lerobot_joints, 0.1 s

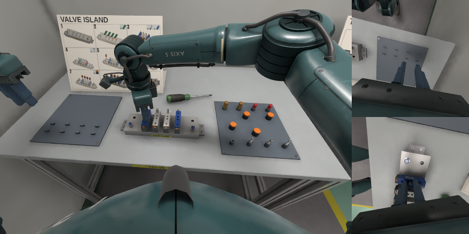R joints 100 -5 -104 72 -76 79 -33, 446 101 64, -1 1 -100, 95 32 0, 15. L joints 104 76 -91 102 -84 101 -158, 415 410 155, 0 0 -100, 7 100 0, 24. Torso joints 359. Base. Head 0 48. Camera 108 0 429, 67 0 -74, 0 -100 0
{"right_j1.pos": 99.5, "right_j2.pos": -5.3, "right_j3.pos": -103.8, "right_j4.pos": 72.3, "right_j5.pos": -75.7, "right_j6.pos": 78.8, "right_j7.pos": -33.4, "right_grip.pos": 14, "left_j1.pos": 104.0, "left_j2.pos": 75.8, "left_j3.pos": -91.1, "left_j4.pos": 101.8, "left_j5.pos": -83.9, "left_j6.pos": 101.3, "left_j7.pos": -157.5, "left_grip.pos": 22, "t1.pos": 359.4, "forward.pos": 0.0, "left.pos": 0.0, "turn_left.pos": 0.0, "pan.pos": 0.0, "tilt.pos": 48.0}

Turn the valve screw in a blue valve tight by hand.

{"right_j1.pos": 99.0, "right_j2.pos": -5.3, "right_j3.pos": -103.2, "right_j4.pos": 72.3, "right_j5.pos": -76.4, "right_j6.pos": 79.4, "right_j7.pos": -42.9, "right_grip.pos": 14, "left_j1.pos": 104.0, "left_j2.pos": 75.8, "left_j3.pos": -91.1, "left_j4.pos": 101.8, "left_j5.pos": -83.9, "left_j6.pos": 101.3, "left_j7.pos": -157.6, "left_grip.pos": 22, "t1.pos": 359.4, "forward.pos": 0.0, "left.pos": 0.2, "turn_left.pos": 0.0, "pan.pos": 0.0, "tilt.pos": 48.0}
